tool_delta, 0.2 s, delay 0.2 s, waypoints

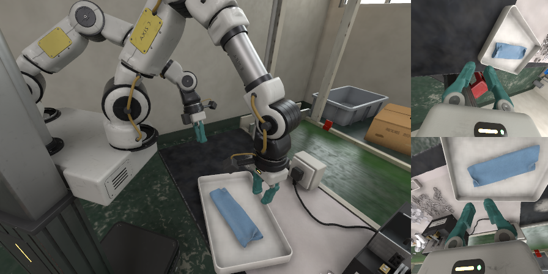R 134 363 330, 0 100 -1, -43 1 90, 16. L -13 377 591, 25 91 -32, 38 -40 -84, 16. Camera 522, 0 53 85, 100 0 0

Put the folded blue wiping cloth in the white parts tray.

R498503495499500499500 L502494492500499500500
